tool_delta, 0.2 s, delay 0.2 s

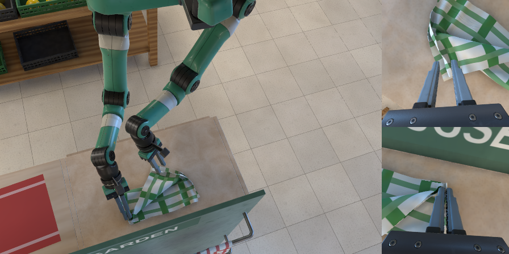R -121 1326 307, 31 73 -61, -89 0 -45, 3. L -11 1289 480, 30 93 -19, -51 -1 -86, 22. Base. Camera 2488, 7 89 45, 100 -8 0

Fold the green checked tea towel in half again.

R500500500500500500497 L472538527483500513478 B500500500
